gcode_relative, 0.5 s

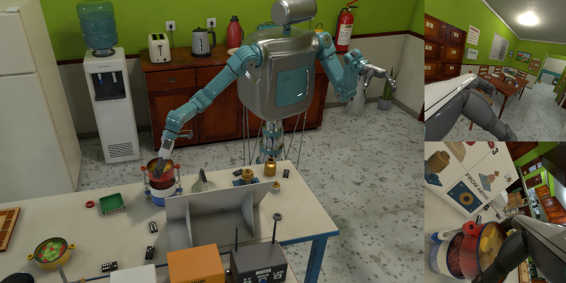R 210 -781 184, -22 -27 -94, 79 -62 -1, 96, tips 17 -17 120, 22 111 120, 4 110 124. L 503 158 458, 66 -57 -50, -71 -69 -14, 96, tips 15 12 123, 21 -106 124, 4 -106 125. Base. Camera 1379 -1145 1097, -74 39 -54, 48 88 -2

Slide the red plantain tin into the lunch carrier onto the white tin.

T1 G91 G1 X-0.3 Y0.1 Z-38.1
